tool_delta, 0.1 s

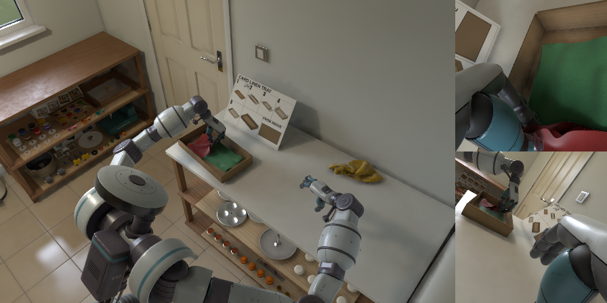R 296 1354 1043, -20 90 39, -42 -44 80, 100, tips 21 -2 153, 30 118 154, 6 118 154. L -162 1446 1539, -22 98 3, -97 -22 10, 1, tips 22 -43 154, 30 -64 155, 5 -66 155. Base. Camera 2293, -4 71 71, 100 6 0

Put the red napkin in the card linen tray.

R500500500500500500499t500500500i500500500m500500500 L502496498503500500499t500492498i499499499m500499499 B500500500
